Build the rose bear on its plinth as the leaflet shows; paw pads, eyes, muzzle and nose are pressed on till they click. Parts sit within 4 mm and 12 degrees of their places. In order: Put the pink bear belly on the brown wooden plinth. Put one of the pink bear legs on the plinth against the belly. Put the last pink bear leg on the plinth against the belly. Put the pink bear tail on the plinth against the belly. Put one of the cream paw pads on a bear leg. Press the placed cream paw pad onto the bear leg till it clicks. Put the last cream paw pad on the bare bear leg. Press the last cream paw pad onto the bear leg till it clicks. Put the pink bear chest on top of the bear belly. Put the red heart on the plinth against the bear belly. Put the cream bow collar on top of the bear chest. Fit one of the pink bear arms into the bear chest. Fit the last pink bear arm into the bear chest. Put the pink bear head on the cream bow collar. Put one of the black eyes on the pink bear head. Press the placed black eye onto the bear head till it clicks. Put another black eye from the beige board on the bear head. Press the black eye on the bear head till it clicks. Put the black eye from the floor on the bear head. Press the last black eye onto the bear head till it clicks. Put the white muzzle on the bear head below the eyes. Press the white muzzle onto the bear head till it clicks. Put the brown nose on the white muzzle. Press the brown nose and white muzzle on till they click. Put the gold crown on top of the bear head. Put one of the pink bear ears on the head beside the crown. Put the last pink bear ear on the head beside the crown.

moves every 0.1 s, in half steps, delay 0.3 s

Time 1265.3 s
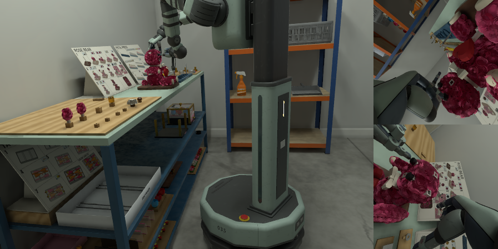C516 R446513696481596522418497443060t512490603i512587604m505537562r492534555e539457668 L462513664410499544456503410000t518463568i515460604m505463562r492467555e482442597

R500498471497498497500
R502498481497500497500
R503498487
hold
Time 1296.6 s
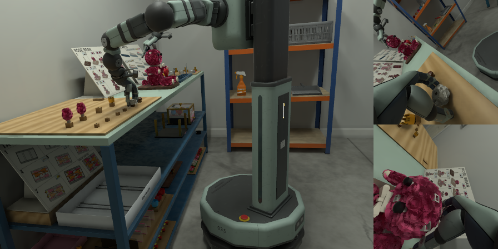C516 R442515684485597519420499440060t512490603i513588604m505536563r492534555e534458663 L439555533500600501479501402055t512497605i520429605m505429605r492466555e481479479

hold
Lt500499500i500502500m500502500
Lt500496500i500505500m500505500
hold
Li500505500m500505500
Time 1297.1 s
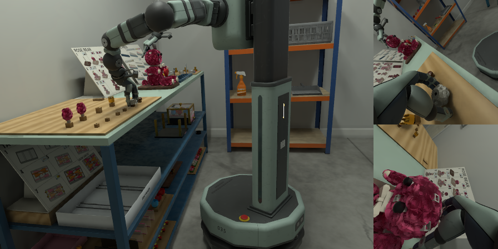C516 R442515684485597519420499440060t512490603i513588604m505536563r492534555e534458663 L439555533500600501479501402050t513493605i520430605m505430605r492466556e481479479

Lt500496500i500505500m500505500
Li500502500m500505500
Lt500496500i500499500m500499500
Lt500499500i500499500
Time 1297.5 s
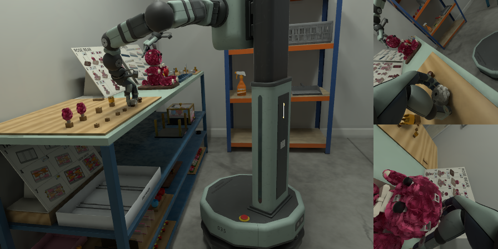C516 R442515684485597519420499440060t512490603i513588604m505536563r492534555e534458663 L439555533500600501479501402042t513490605i520435605m505435605r492466556e481479479

Lt500491499i499506499m500505499r500500499
Lt501482496i499512498m500511497r500500497
Lt502475493i499515497m500514496
hold
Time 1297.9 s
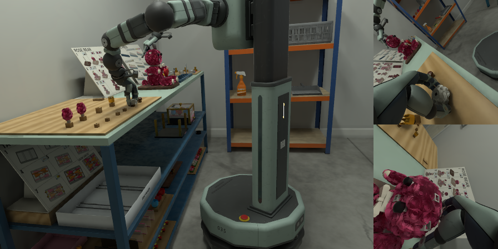C516 R442515684485597519420499440060t512490603i513588604m505536563r492534555e534458663 L439555533500600501479501402040t513487605i520435606m505435605r492466556e481479479

Lt502475493i498516497m500514496r500500498
Lt502478495i498514497m500512497r500500498
Lt501483497i498512498m500510498r500500498
Lt502479495i499513497m500512497r500500498
L504496499t502482496i499511498m500510497r500500498
L503492497t502479495i499512498m500511497r500500498
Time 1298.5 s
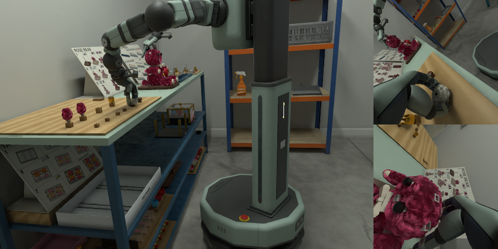C516 R442515684485597519420499440060t512490603i513588604m505536563r492534555e534458663 L439555534500600501479501402035t512485605i520437605m505438605r492466552e481479479

L502486498t502477494i498513497m499512496r500499498
L502482500t503474493i498515497m499513496
L502480502
L500480500t502482496i499511498m500510497r500499499
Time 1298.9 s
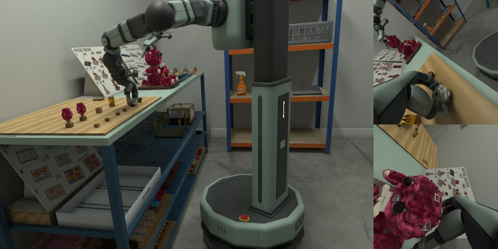C516 R442515684485597519420499440060t512490603i513588604m505536563r492534555e534458663 L439554533500600501479501402035t513485605i520437606m506438605r492466549e482479478

L500482500m500509497
L500484502r500499499
L502488502t501481496r500499499
hold
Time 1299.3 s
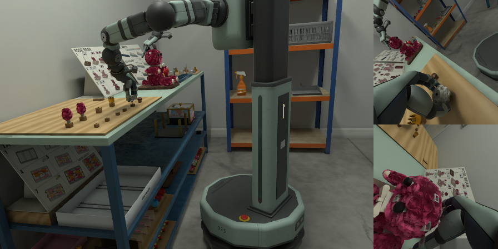C516 R442515684485597519420499440060t512490603i513588604m505536563r492534555e534458663 L439550533500600501479501402035t513485605i520438606m505438605r492465548e482479478

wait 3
L502498502
L503498503
hold
hold
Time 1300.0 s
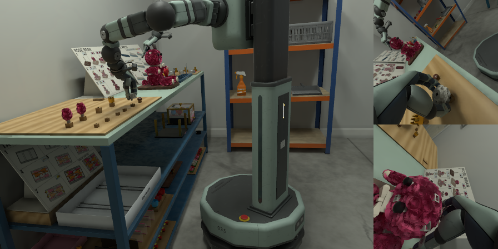C516 R442515684485597519420499440060t512490603i513588604m505536563r492534555e534458663 L439548533500600501479501402035t513486605i520438606m505439605r492464547e482479478

L504498499
hold
hold
hold
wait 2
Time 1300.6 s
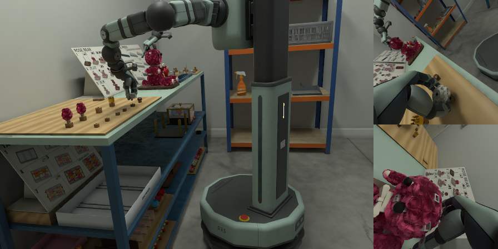C516 R442515684485597519420499440060t512490603i513588604m505536563r492534555e534458663 L439548534500600501479501402035t513486605i520438606m505439605r492464547e482479478

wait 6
L502488502
L503478503t500481496
L500476516501500504500
L497478531502498510500
L493472551505496515500
L488470566506494519500
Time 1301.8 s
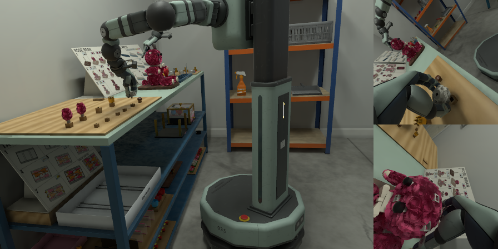C516 R442515684485597519420499440060t512490603i513588604m505536563r492534555e534458663 L439546534499600501479501402035t513486605i520438606m505439605r492464547e483479478

L484468577507494521500
L484466583509494523500
L482464586509492525500
L484462585509492525500t501479495i498512497m501510497
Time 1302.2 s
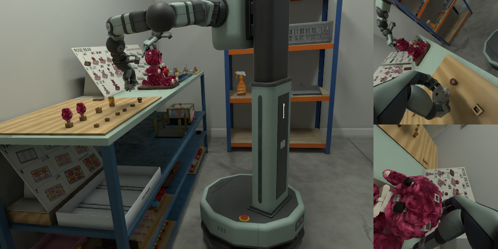C516 R442515684485597519420499440060t512490603i513588604m505536563r492534555e534458663 L436540547487599504482501402035t512486605i520438606m505439605r492464547e482480478

L484462585509494525500t501480495i498511497m501509497
L484464585508494525500t502477495i498512497m500510497
L492466586508494525500t502479495i499511497m500509497
L506468583509496525500t502477495m500510497
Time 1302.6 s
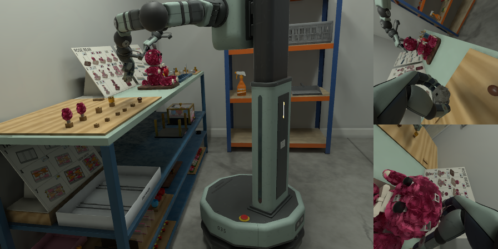C516 R442515684485597519420499440060t512490603i513588604m505536563r492534555e534458663 L431532566469595509487505401035t512486605i520438606m505439605r492464547e477478482

L526476580508498527500t503474493i499513497m500511496
L544484578506500529500t503477494i498512497
L554488578506502529500t502480495i498510498m499509497
L558488579506502529500t502481496m499508498
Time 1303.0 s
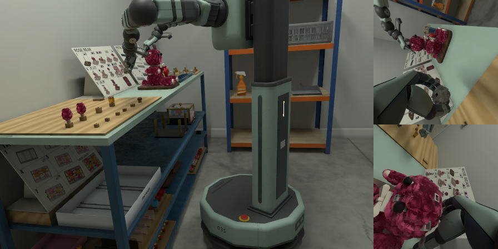C516 R442515684485597519420499440060t512490603i513588604m505536563r492534555e534458663 L429525585451586512490508401035t512486605i520438605m506439605r492464547e468473489

L558488579506502529500
L558490577506502529500
L560488577506500529500
L559488575506500529500
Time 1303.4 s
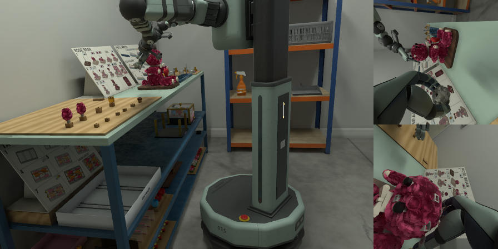C516 R442515684485597519420499440060t512490603i513588604m505536563r492534555e534458663 L440522603434573517486510401035t512486604i520438605m505439605r492464547e458468502

L548490561505502523500
L537494545504502518500t502480496m500509497e492492592
L530494536503502516500t502481496e504446620
L527492537503500516500e527406652
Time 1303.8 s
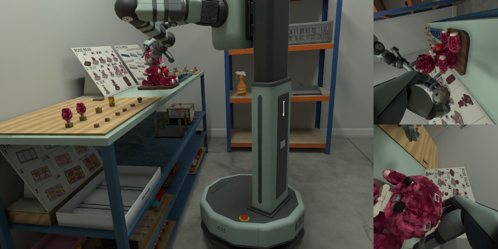C516 R442515684485597519420499440060t512490603i513588604m505536563r492534555e534458663 L451520621420556520483511402035t512486604i520438605m505439605r492464547e448465527

L535488550505500521500e552412665
L549490565506500527500t502478495i499512498m500510497e559462647
L555494572506502527500t502475493i499513497m500511496e550508618
L553494574504502528500t501480496i499510498m500508498e546530596
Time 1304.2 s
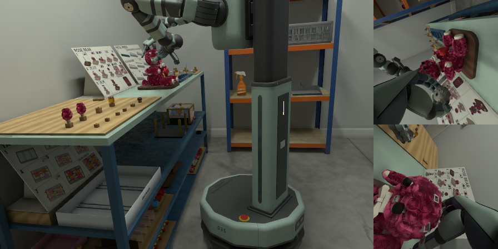C516 R442515684485597519420499440060t512490603i513588604m505536563r492534555e534458663 L457519630414546521481511402034t513486604i520438605m505439605r492464547e449454553

L544498572503504530500t501481496e542536579
L534504570503506530500
L521510569501508531500
L508514564497510531500
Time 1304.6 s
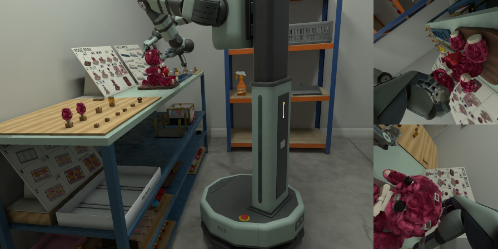C516 R442515684485597519420499440060t512490603i513588604m505536563r492534555e534458663 L467517646406525524478509403034t513485604i520438605m505439605r492464547e461451581

L499516553497510523500t502480496m500509497
L495512542499506513500t502477494i499512497m500510496
L490508529499502506500t502478495m500510497
L488504521t501481496i499510498m500508498
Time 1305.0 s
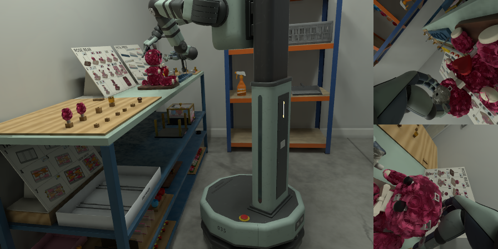C516 R443515684485597519420499440060t512490603i513588604m505536563r492534555e534458663 L470519662404503529471502404034t513485604i520438605m505439605r492464547e471457594

L490502512
L493502506
hold
hold
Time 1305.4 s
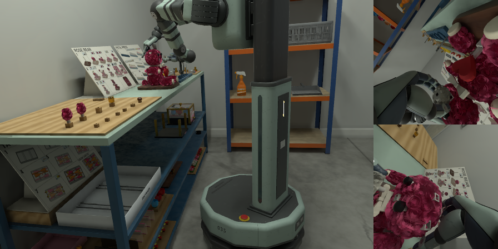C516 R442515684485597519420499440060t512490603i513588604m505536563r492534555e534458663 L468521668405499531469501405034t512485604i520439605m505439605r492464547e473461597

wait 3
L501498496
hold
hold
L498498498
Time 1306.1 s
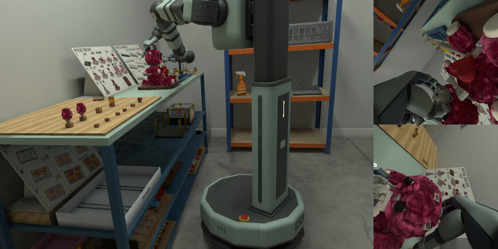C516 R442515684485597519420499440060t512490603i513588604m505536563r492534555e534458663 L467521669405499531469501405034t512485604i520438605m505439605r492464547e472462596

L494500501
L493500504500498500500
L492500502
L492500502500498500500
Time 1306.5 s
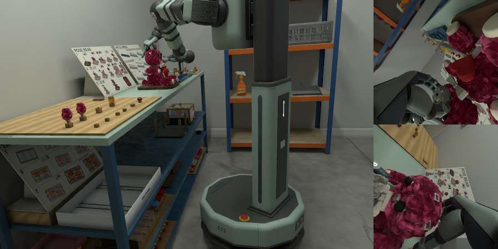C516 R442515684485597519420499440060t512490603i513588604m505536563r492534555e534458663 L467521669405499531469501405034t512485604i520438605m505439605r492464547e472461596

L494498501500498502500
L496498501
L498500500
hold
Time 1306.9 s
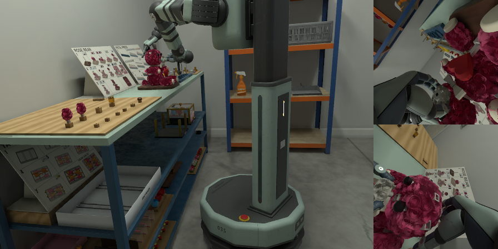C516 R442515684485597519420499440060t512490603i513588604m505536563r492534555e534458663 L465521669405499530470501405034t512485604i520438605m505439605r492464547e471463596

hold
hold
L502498500
L500496500
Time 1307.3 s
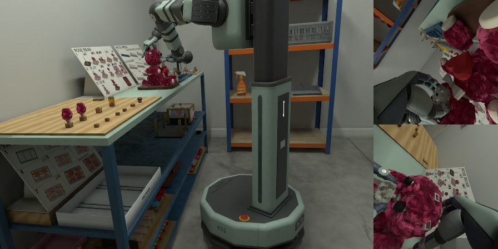C516 R442515684485597519420499440060t512490603i513588604m505536563r492534555e534458663 L464521670404499529471500404034t512485604i520438605m505439605r492464547e471463596

Lt503481496
hold
hold
hold
L500500498
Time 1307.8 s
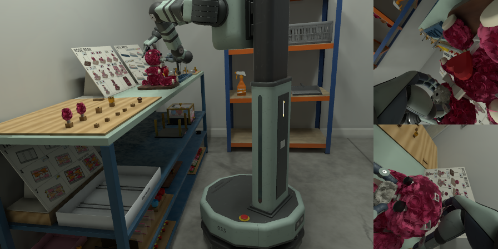C516 R442515684485597519420499440060t512490603i513588604m505536563r492534555e534458663 L464521670404499529471500404034t513485604i520438605m505439605r492464547e471463595

hold
hold
Lt500481496
hold
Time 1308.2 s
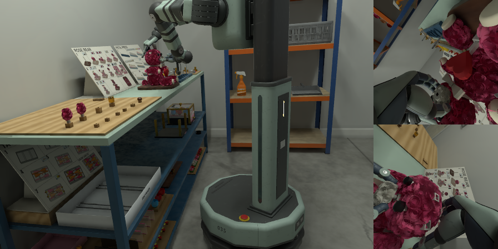C516 R442515684485597519420499440060t512490603i513588604m505536563r492534555e534458663 L463521670404499529471500404034t514486605i520438605m505439605r492464547e471463595

hold
L500498498
L498498498
L496498499
L496498499
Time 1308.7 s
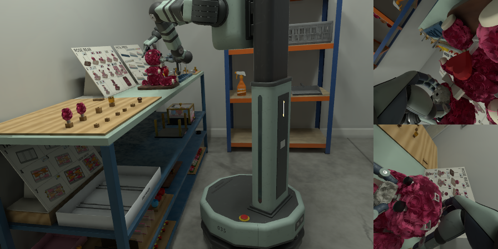C516 R442515684485597519420499440060t512490603i513588604m505536563r492534555e534458663 L463521670404499529471500404034t513485604i520438605m505439605r492464547e471463596

hold
hold
hold
L500498500
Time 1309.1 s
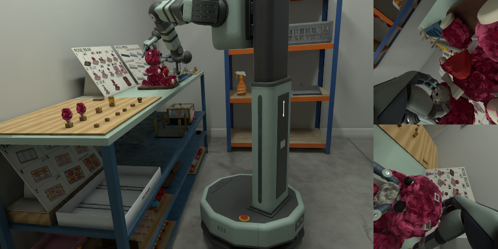C516 R442515684485597519420499440060t512490603i513588604m505536563r492534555e534458663 L463521670404499529471500404034t513485604i520438605m505439605r492464547e471463595

L498498500
L496498501
L496498499
hold
Lm500508497
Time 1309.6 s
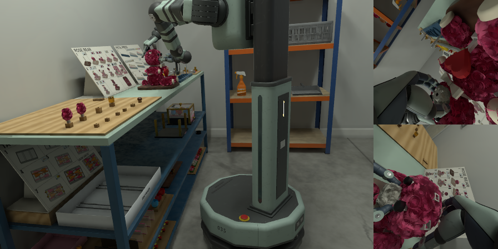C516 R442515684485597519420499440060t512490603i513588604m505536563r492534555e534458663 L462521671404499529471500404034t513485604i520438605m505439605r492464547e470463595

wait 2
R506502499
R510504498 Lt502479495i498512497m500509497
R510504500 Lt502476494i498513497m500511496
R510502498 Lt502474493i498514496m500512496
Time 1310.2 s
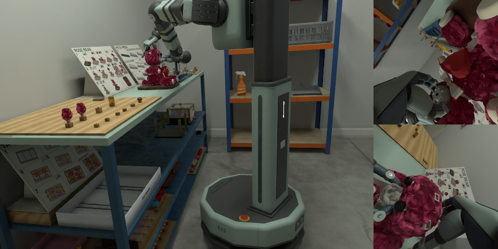C516 R443515684485597519420499440060t512490603i513588604m505536563r492534555e534458663 L462521671404499529471500404034t513485604i520438605m505439605r492464547e470463595

R509500496
R509500494
R507500494
R507500494i501500500m500501500 L498500500
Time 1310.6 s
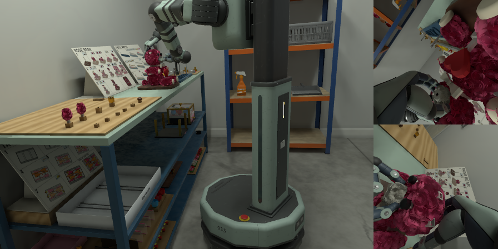C516 R444516685485597519420499440060t512490603i513589604m505536563r492534555e536457664 L462521671404499529471500404034t513485604i520439605m505439605r492464547e470463595

R509500494
L496498499
R507502494m500500499
Ri502499501
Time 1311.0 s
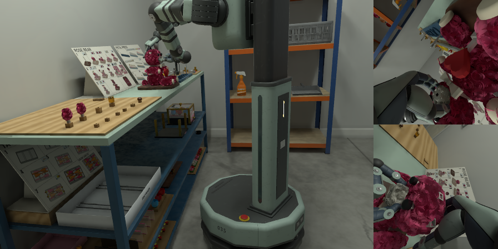C516 R445516685484597519420499440061t512490603i512589604m505536563r492534555e536455665 L462521671404499529471500404034t512486605i520439605m505440605r492464547e470463595

hold
R507502494
Ri502498501
R507502494m500499500 L494498499
R509502494
R511502494i502497501 L492498500
R511504494
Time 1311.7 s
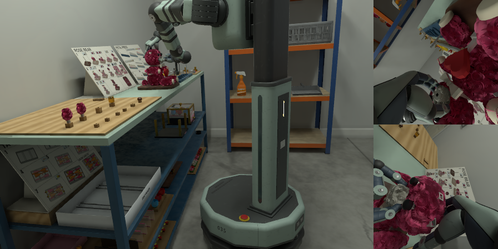C516 R445516685485597519420499441062t512490603i512590603m505537562r492534555e537454665 L462521671404499529471500404034t512486605i520439605m505440605r492464547e470463595

R510504492i503496502 L490498500
R510504492i503496502 L488498503
R510506492
Ri503494503
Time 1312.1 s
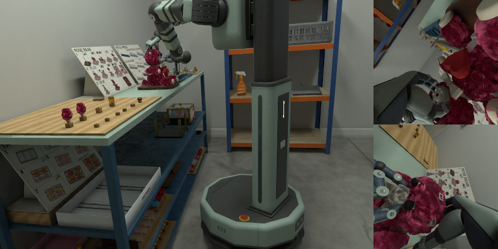C516 R446515685484597519419499441062t512490603i512590603m505537563r492534555e538453665 L462521671404499529471500404033t512486605i520439605m505440605r492464547e470463595

Ri503493503
Ri503493503
Ri503493503
R510510492i503492503 L486498501
R512510491i503492503 L484498501
R515510493i503491503 L482496502
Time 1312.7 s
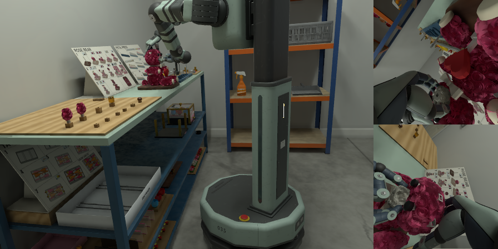C516 R446515684484597519419498441062t512490603i512591603m505536562r492534555e538452666 L462521671404499529471500404034t512486604i519440605m505440605r492464547e470463595

R514510491 L480496502
R516510490i504491503 Li499512498
L479496505
R514512491i505490504
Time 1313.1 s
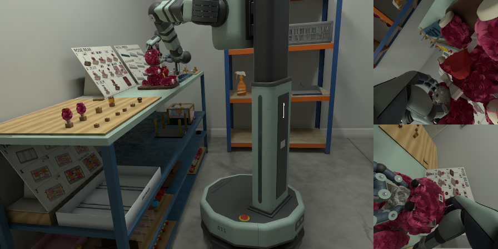C516 R447515684484597519419498441062t512490603i512591603m505537562r492534555e539452666 L462521671404499530470500404034t511486604i519440605m505441604r492464547e470463595

Ri506489504
hold
Ri507487505
Ri507487505 L478496503
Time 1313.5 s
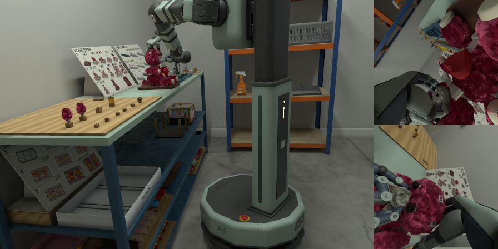C516 R447514684484597519419498442063t512490603i511593602m505536562r492534555e539450666 L462521671404500529471500404033t511487604i519440605m505441605r492464547e470464595

R507514494i507486505m500500501 L480496502
R505514495i507485505 L484496501
R503514495i507485505 L486498501
R502514498i507486504 L489498498
R500514498m500501501 L491498498
R498514498 L496498499
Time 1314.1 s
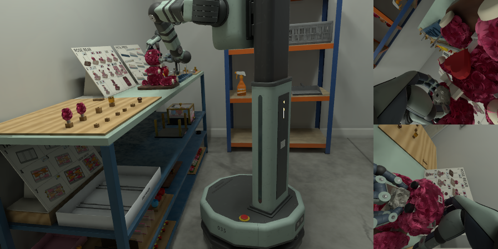C516 R447514684484597519419498442061t512490603i512590603m505536562r492534555e539451666 L462521671404499529471500404033t512486604i520440605m505441605r492464547e470464595

R498514498
R498512500 L498498498500498500500
R498510500i503492502
R498506500
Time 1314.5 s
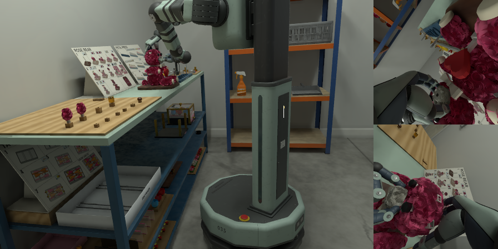C516 R445515684483597518419497441059t512490603i516585605m505537563r492534555e537454665 L462521671404499530470500404033t512486604i520440605m505440605r492464547e470463595

R498506500i501494501
R500504500i500495501
Ri499496500
R503502497i498498500
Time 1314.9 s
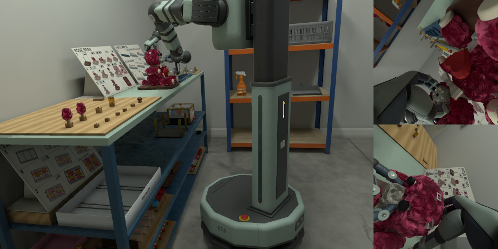C516 R443516685484597518420498440057t512490603i518581606m505537563r492534555e535457664 L462521671404499529471500404033t512486604i520439605m505440605r492464547e470463595

hold
Ri498499500
hold
Ri498500500
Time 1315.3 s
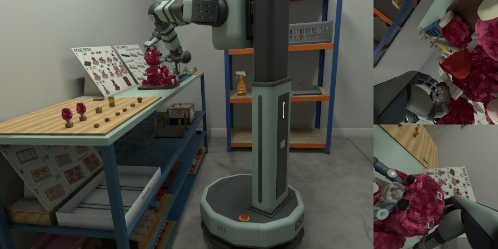C516 R443516685485597519420499440055t512490603i517578606m505537563r492534555e534459663 L462521671404499529471500404033t512486604i520439605m505440605r492464547e470463595

Ri497500500
Ri497500500
Ri498503499
Ri500509498
Ri500510498
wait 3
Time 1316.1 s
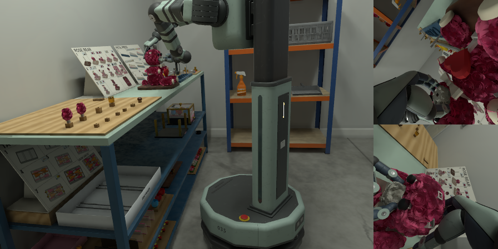C516 R443516685485597519420499440057t512490603i512581605m505537563r492534555e534459663 L462521671404499529471500404033t512486604i520439605m505440605r492464547e470463595

Lt502477494i499511497m500509497
L500498498t501482497i499508498m500507498
Lt501486498i499507499m500505499
L500500498t500489499i499505499m500504499
R503498497 L502500498t500492499i500504499m500503499
L503498495
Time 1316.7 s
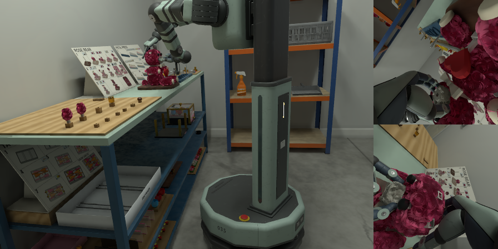C516 R443516685485597519420499440061t512490603i512589604m505537563r492534555e534459663 L462521671404499529471500404034t512486604i520439605m505440605r492464547e470463595

Lt500494499i500503499m500502499r500500501
L505500497t500496499r500501502
Li499503500r500501503
hold
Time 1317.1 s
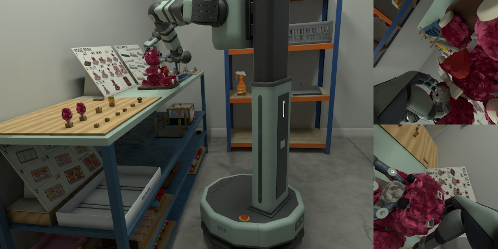C516 R443516685485597519420499440061t512490603i512589604m505537563r492534555e534459663 L462521671404499529471500404035t512487605i520439605m505439605r492464547e470463595

Lt501494500
hold
hold
hold
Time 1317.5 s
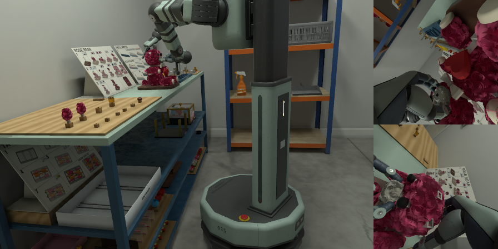C516 R443516685485597519420499440061t512490603i512589604m505537563r492534555e534459663 L462521670404499529471500404036t511487604i520439605m505439605r492465550e470463595

L500498500t500493499r500501501
Lt500491499i500504499m500504499r500501500
L498498500r500500499
L498498500t501491499i499505499
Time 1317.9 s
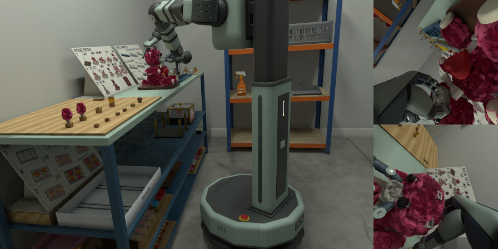C516 R443516685485597519420499440061t512490603i512589604m505537563r492534555e534459663 L462521671404499529471500404036t512487605i520439606m505439605r492465550e470463595

L498498500r500499498
hold
hold
Lt500495500i500502500m500502500
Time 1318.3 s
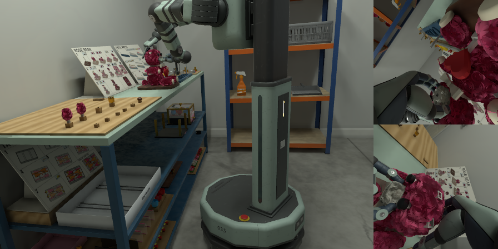C516 R443516685485597519420499440061t512490603i512589604m505537563r492534555e534459663 L462521671404499529471500404035t511487605i520439605m505439605r492465549e470464595

Lt499500500i501500500m500499500r500500501
L499498496t500501500i500499500
hold
Lt500501500i499499500m500499500
